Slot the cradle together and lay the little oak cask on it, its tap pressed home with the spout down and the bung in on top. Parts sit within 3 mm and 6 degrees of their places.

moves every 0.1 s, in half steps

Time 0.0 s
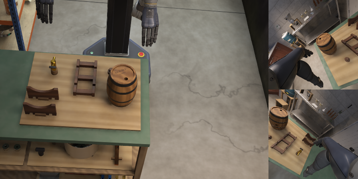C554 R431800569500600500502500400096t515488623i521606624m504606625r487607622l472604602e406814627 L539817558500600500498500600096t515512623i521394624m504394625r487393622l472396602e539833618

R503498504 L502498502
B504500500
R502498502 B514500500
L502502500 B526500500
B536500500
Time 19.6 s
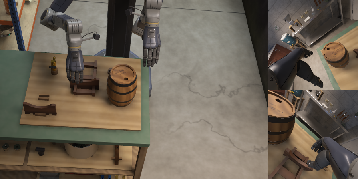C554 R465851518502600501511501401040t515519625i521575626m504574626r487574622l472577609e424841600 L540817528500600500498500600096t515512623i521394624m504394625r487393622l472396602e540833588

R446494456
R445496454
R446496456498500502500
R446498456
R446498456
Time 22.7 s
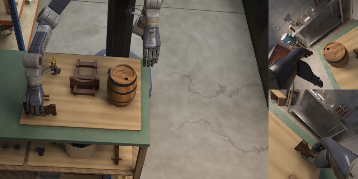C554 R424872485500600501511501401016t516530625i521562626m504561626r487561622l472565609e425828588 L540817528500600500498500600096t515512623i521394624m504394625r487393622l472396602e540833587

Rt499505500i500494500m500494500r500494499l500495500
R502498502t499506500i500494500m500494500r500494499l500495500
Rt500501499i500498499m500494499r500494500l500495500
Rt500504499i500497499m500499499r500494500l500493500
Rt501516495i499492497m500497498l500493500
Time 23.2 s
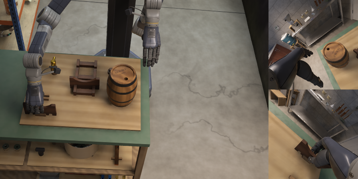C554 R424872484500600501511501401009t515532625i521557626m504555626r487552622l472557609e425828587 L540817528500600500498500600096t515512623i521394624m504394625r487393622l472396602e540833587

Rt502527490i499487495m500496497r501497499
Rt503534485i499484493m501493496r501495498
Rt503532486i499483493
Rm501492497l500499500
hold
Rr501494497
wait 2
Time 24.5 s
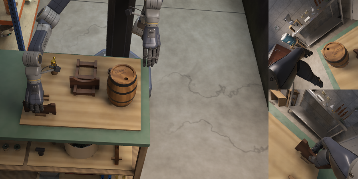C554 R425868484500600501511501401006t516534625i520556626m504554626r487551622l472551609e424827587 L540817528500600500498500600096t515512623i521394624m504394625r487393622l472396602e540833587

R501450504
R503446505
R508440509e487476497
R516434519t501531486i500482492m500493496
R525434530
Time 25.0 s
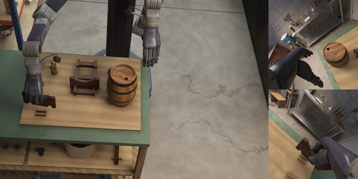C554 R426852486500600501511501401006t516535625i520557626m504554625r487550621l472551609e420822587 L540817528500600500498500600096t515512623i521394624m504394625r487393622l472396602e540833587

R531442541
R535456550
R541472557
R546482562t500530486m500494497
R547492566
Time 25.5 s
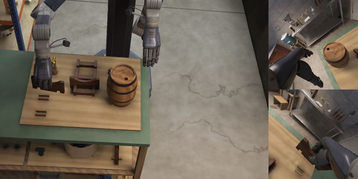C554 R436842500500600500511500401006t516535624i520557626m504554625r487550621l472551609e417827593 L540817528500600500498500600096t515512623i521394624m504394625r487393622l472396602e540833587

R547496566e494526530
R547498566
R546498564
R544498564t499530487i500481492
R544496564
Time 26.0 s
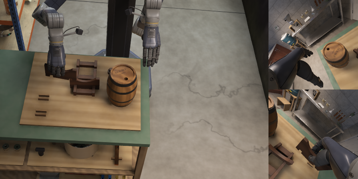C554 R448841517500600500511500401006t516535624i521557626m503554625r487550621l472551609e417835601 L540817528500600500498500600096t515512623i521394624m504394625r487393622l472396602e540833588

R547496566
R547498568
R547498568500500500500e506518517
R547496566e505514513
R546494564e508514509
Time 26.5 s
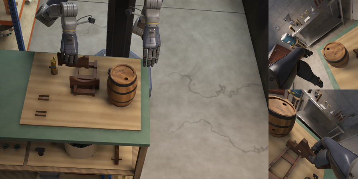C554 R460841535500600499511500401006t516535625i523557626m503554625r487551622l472551609e419841606 L540817528500600500498500600096t515512623i521394624m504394625r487393622l472396602e540833588

R546498564e511514506
R546508562502500500500e515520511
R543522556e518526519
R534536544
R523544532t498531486i497483493
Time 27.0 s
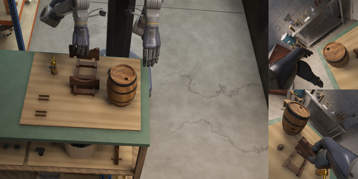C554 R471845551500600500510500401006t516534625i523557626m503554625r487551622l472551609e424848612 L540817528500600500498500600096t515512623i521394624m504394625r487393622l472396602e540833588

R514546518
R506546509
R503538504
R502530502i499482492
R502522500
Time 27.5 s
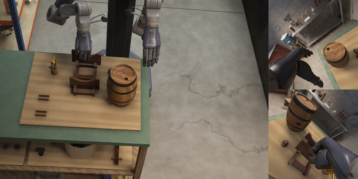C554 R473857553500600500511500401006t516535625i522557626m503554625r487551622l472551609e429855623 L540817528500600500498500600096t515512623i521394624m504394625r487393622l472396602e540833588

R500516502
Re500502508
R500500502
hold
hold
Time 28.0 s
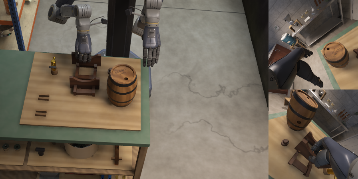C554 R473859553500600501511500401006t516534625i524556626m503554625r487552622l472551609e430856626 L540817528500600500498500600096t515512623i521394624m504394625r487393622l472396602e540833588

hold
Rt498531486r502493497
R503500504
hold
R500500502
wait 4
R500500502
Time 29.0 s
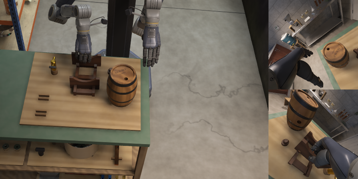C554 R473860553500600500511500401006t516534625i524556626m503554625r488552622l472551609e430856626 L540817528500600500498500600096t515512623i521394624m504394625r487393622l472396602e540833588

R500504502498498500500
R500508502
R499508504498500500500
R501508504498498502500
R502508502
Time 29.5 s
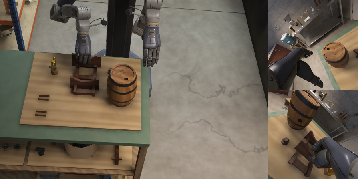C554 R473862553499600499512499401006t516534625i524556626m503554625r488552622l472551609e432858629 L540817528500600500498500600096t515512623i521394624m504394625r487393622l472396602e540833588

R502508502498500500500i496482492m501494497r501493496
R500508502498500500500
R500508502
R500510502
R502510502r501496498
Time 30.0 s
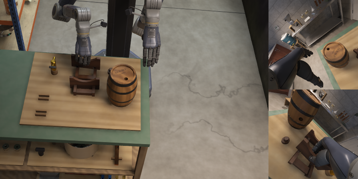C554 R472865553499600498512498401006t514535624i519557626m504554625r487551621l472551609e434859633 L540817528500600500498500600096t515512623i521394624m504394625r487393622l472396602e540833588

R502510502
R500498502500500500500
R502498502
hold
hold
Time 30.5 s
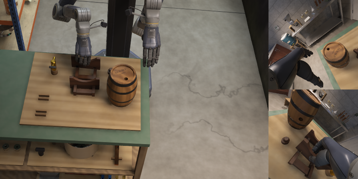C554 R473865552499600498512498401006t514535624i518557626m504555625r488551621l472551609e434859633 L540817528500600500498500600096t515512623i521394624m504394625r487393622l472396602e540833588

R501498504
hold
hold
R500496502500498502500
R500494502
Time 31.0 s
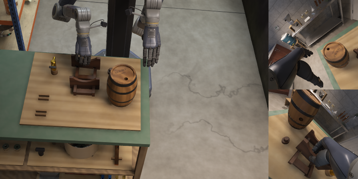C554 R473864553499600498513498401006t514535624i518557626m504555625r488551621l472551609e434859632 L540817528500600500498500600096t515512623i521394624m504394625r487393622l472396602e540833588

R503494504500496500500
R503496505500494500500
R503498505500494502500
R505498505500494502500
R503498505500494502500
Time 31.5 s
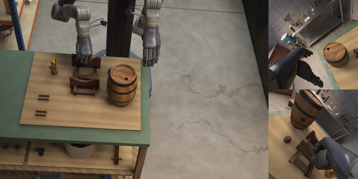C554 R473864553498600499518499402006t514535624i518557626m504555625r488551621l472551609e433858632 L540817528500600500498500600096t515512623i521394624m504394625r487393622l472396602e540833588

hold
R503500504
hold
hold
R500498502
R500498500500498498500
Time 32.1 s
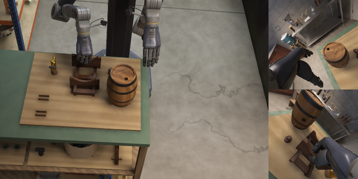C554 R473864554498600499519499402006t514535624i518557626m504555625r488551621l472551609e433858632 L540817528500600500498500600096t515512623i521394624m504394625r487393622l472396602e540833588

R500498500501498496500
R502498500501500496500
R502500502499500496500r501496498
R502502502
R500504502
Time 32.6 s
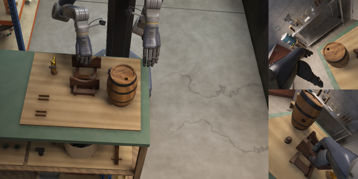C554 R473864553501600499520499402006t514535624i518557626m504555625r488551621l472551609e433859633 L540817528500600500498500600096t515512623i521394624m504394625r487393622l472396602e540833588

R500506502
R500504502
R500504502
R500504502t501530487r500497498
R503504504
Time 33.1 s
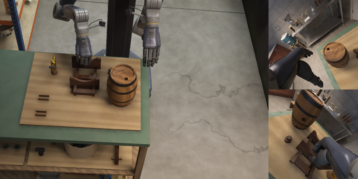C554 R473866553501600499520499402006t514535624i518557626m504555625r488552621l472551609e435860635 L540817528500600500498500600096t515512623i521394624m504394625r487393622l472396602e540833588

R503502504
hold
hold
R500500502r500498499
R500502502
R500504502502500498500
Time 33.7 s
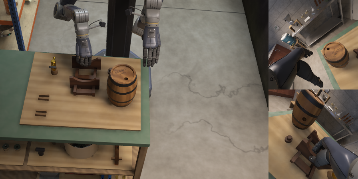C554 R473867553501600499520499402006t514535624i518557626m504555625r487552621l472551609e435860635 L540817528500600500498500600096t515512623i521394624m504394625r487393622l472396602e540833588

R501506504
R501506504500502500500
R500506502
R500504502
R502504502
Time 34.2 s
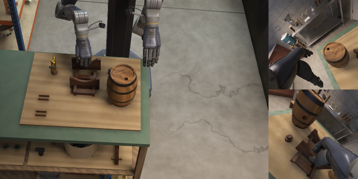C554 R473869553502600499519499402006t514535624i518557626m504555625r487552621l472551609e437861637 L540817528500600500498500600096t515512623i521394624m504394625r487393622l472396602e540833588

R502506502
R503508504
R503510504
R502498502500500500500
hold
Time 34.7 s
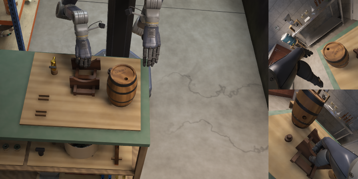C554 R473869553502600499519499402006t514535624i518557626m504555625r487553621l472551609e437861638 L540817528500600500498500600096t515512623i521394624m504394625r487393622l472396602e540833588

hold
hold
hold
hold
R505500503
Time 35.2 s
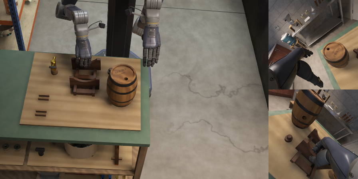C554 R473869553502600499518499402006t514535624i518557626m504555625r487553621l472551609e437861638 L540817528500600500498500600096t515512623i521394624m504394625r487393622l472396602e540833588

hold
hold
R502498502498502502500
hold
R502498502498502502500
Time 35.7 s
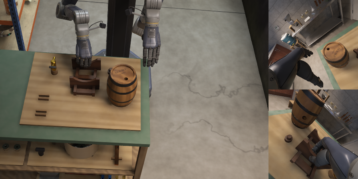C554 R473869553501600499517498402006t514535624i518557626m504555625r487553621l472551609e438861638 L540817528500600500498500600096t515512623i521394624m504394625r487393622l472396602e540833588

Ri501480492r501498500
R501498504498500500500
R500498502
R500498502i503478490r500497499
R500502502
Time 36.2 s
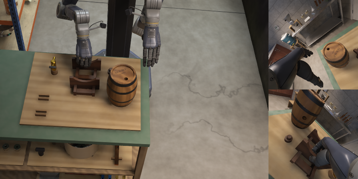C554 R473869553501600498517498402006t515535624i521557626m504555625r487553622l472551609e438861638 L540817528500600500498500600096t515512623i521394624m504394625r487393622l472396602e540833588

R503504504i502480491
R503504504i497485494
R503504504i494488495m501494498
R500504502498500502500t500532486i493490496m501495498l501499500
R500504502i496485494r501496498l502498499
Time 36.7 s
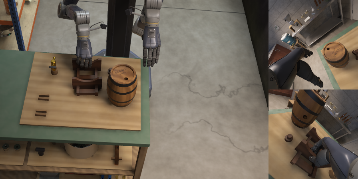C554 R474870553500600497517497401006t514535625i523557626m504555626r487554622l472552610e440862639 L540817528500600500498500600096t515512623i521394624m504394625r487393622l472396602e540833588

R500504502t502530487i498484493m500493497r501495498
R500506502
R500506502
R503504504
R503504504
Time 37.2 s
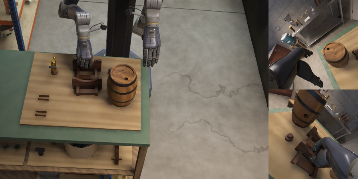C554 R474872553500600497517497401006t514534625i524556626m504555626r487553622l473552609e441862641 L540817528500600500498500600096t515512623i521394624m504394625r487393622l472396602e540833588

R502504502
R502504502
R502504502
R502506502498500502500t503531487l501499500
R500508502
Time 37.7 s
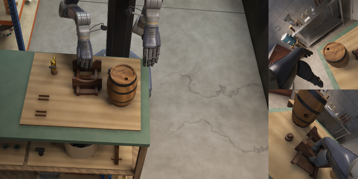C554 R474872553499600496517496402006t514534625i524556626m504555626r487553622l472552609e441862642 L540817528500600500498500600096t515512623i521394624m504394625r487393622l472396602e540833588

R500498502500500500500
hold
hold
R500500502
hold
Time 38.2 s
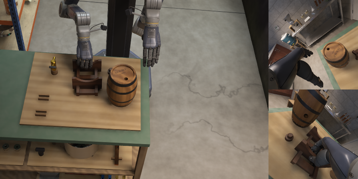C554 R474872553499600496517496402006t515534625i524556626m504555626r487553622l473552609e441862642 L540817528500600500498500600096t515512623i521394624m504394625r487393622l472396602e540833588

hold
Rt502523491i497488495m501495497r501496498
Rt501508498i499496499m500498499r500499499l500499500
Rt500499500i500501500m500501500r500501500l500501500
Rt500498500i501502500m500502500r500502500l500502500
Rt500497500i501503500m500504500r500504500l501503500
Rt500497500i501504500m500504500r500505500l500505500
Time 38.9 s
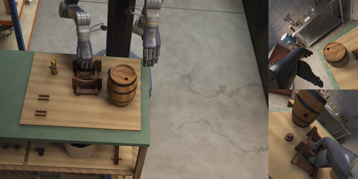C554 R474872553499600496517497402013t515531625i524559626m504558626r487556622l473554609e441862642 L540817528500600500498500600096t515512623i521394624m504394625r487393622l472396602e540833588

Rt500491499i499511499m500511499r500514500l500513500
Rt500490499i498513499m500511499r501512500l500518500
Rm500511500
Rt500496500i498505500r501506500l500509500
Rl500504500
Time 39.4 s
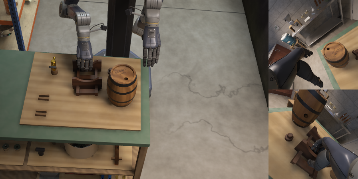C554 R474872553499600496517496402036t514521624i522573625m504572625r488571622l473573610e441862642 L540817528500600500498500600096t515512623i521394624m504394625r487393622l472396602e540833588

Rt501500500i499500500
hold
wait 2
R501486504 L503502504499498504500t500492501i500508501m500508500r500508500l500506503
R501472504 L507506505498498509500t500496501i500504501m500501500r500506500l500504502
R501458504 L509510506497498513500t500485503i500508502m500506500r500508500l500505503
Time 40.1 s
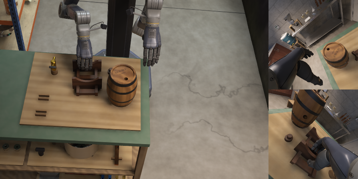C554 R474869553499600496517496401036t515521624i521573625m504572625r488572622l473574610e440862640 L540817528497600499497501600092t515507624i521400625m504398625r488399622l472400604e540834588

R501444504 L513514505495496517500t500494500i500505500m500505500l500501501
R500426502500498500500 L516518507494492522500t500496500i500504500m500505500r500505500l500504502
R496416503502494500500e434456412 L516520507493492524500t500501499i500501499m500505500l500503501
R487426499502484500500e441452431 L514522507491494526500t500496500i500501500m500503500
R475442497500474502500e451460459 L516522507491492526500t500484501i500508501m500505500
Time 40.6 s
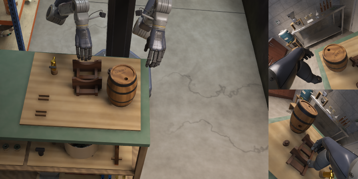C554 R472850553500600497523497403036t515521624i521573625m504572625r488572622l473574610e427853621 L543823529476597492491505599080t515500625i521405626m504405625r488405622l472406608e541841594

R469462498500468502500 L518522508493492526500t500497500i500502500m500501500l500498499
R467476497502468500500 L516522509494492528500t500505499i500499499
R466486495502468500500 L516522509494492528500i500496499
R464490495500468500500 L516522507493492526500
R465492497500468500500 L516524507491492526500
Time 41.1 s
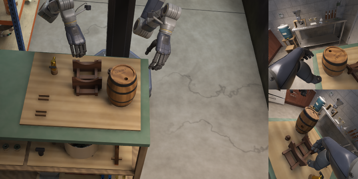C554 R463844552500600498551498414036t515521624i521573625m504572625r488572622l473574610e419847621 L546829530453587484481508598079t515500624i521406625m504406625r488405622l473407608e543849603

R467494497500468500500 L514526507491492526500
R467496497500468500500 L510526508493492526500
R469494496502468502500 L508526507493492526500
R467494497502468502500 L507526505492492528500
R467494499500470500500 L507528503492492528500
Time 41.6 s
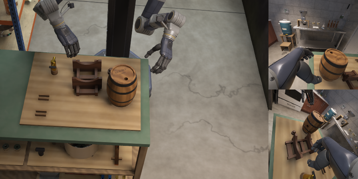C554 R453842551500600499575499434036t515521624i521573625m504572625r488572622l473574610e414843620 L548835531434571473471509595079t515500624i521406625m504406625r488405622l473407608e547857616

R469494498500470500500e480476494 L504530501493492526500
R471494498500468500500 L500530502493494526500
R471496496500468502500 L496532501491492526500
R469496496500468502500e475466487 L494534499493492526500
R469496496502468500500e467454490 L489532498494492528500
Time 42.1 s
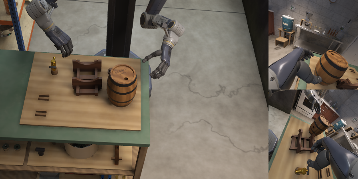C554 R444841549500600499592500460036t515521624i521573625m504572625r488572622l473574610e408835618 L546844530421550464463507592079t515500624i521406625m504406625r488405622l473407608e555864634

R467496497502468500500e468452492 L485532497492492528500
R467498497500468502500e472452492 L483534495491492526500
R469500496500470502500e476454491 L482536493493492526500
R473508498500472500500e480458492 L485532495493492524500
R477516499500476500500e485466495 L489530498494494522500
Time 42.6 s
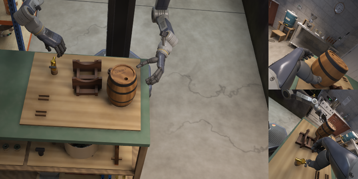C554 R435842548500600500599500489036t515521624i521573625m504572625r488572622l473574610e400823616 L541852528415527456455503589079t515500624i521406625m504406625r488405622l473407608e571865648

R481526498500482502500e489474496 L492524500493496518500
R487532497500486502500e497490495 L492520500495496515500
R494530499e504504497 L496516499498496511500
R498522502 L496510499499496506500
R501510504500500500500 L498504500499498504500
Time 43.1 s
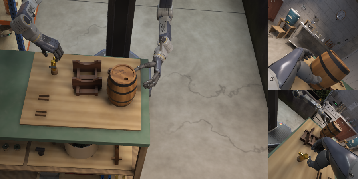C554 R432850547500600500600500500036t515521624i521573625m504572625r488572622l473574610e400821616 L539857527414515452451500587079t515500624i521406625m504406625r488405622l473407608e576864652

hold
hold
hold
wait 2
L503496504
hold
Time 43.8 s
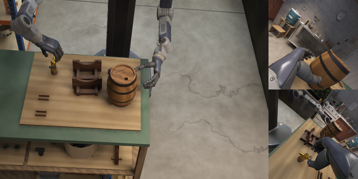C554 R432850547500600500600500500036t515521624i521573625m504572625r488572622l473574610e400821616 L539857527414514451451500587079t515500624i521406625m504406625r488405622l473407608e576864652

hold
L503500504
hold
hold
Rt500497501i500505501m500502500r500499499
Rt499487502i501516502m501511501r500488493l501494499
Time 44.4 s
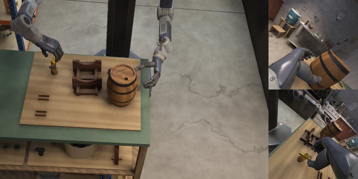C554 R432850547500600500600500500038t515520624i521574625m504573626r488572622l473574610e400821616 L539857527414514451451500587079t515500624i521406625m504406625r488405622l473407608e577864652

Rt500478501i502523501m501522501r501473477l505475489
Rt500475499i503527498m502527500r502470457l507465470
Rt500479497m502523499r503482455l505473455
Rr501495470l501490465
Rl500500481
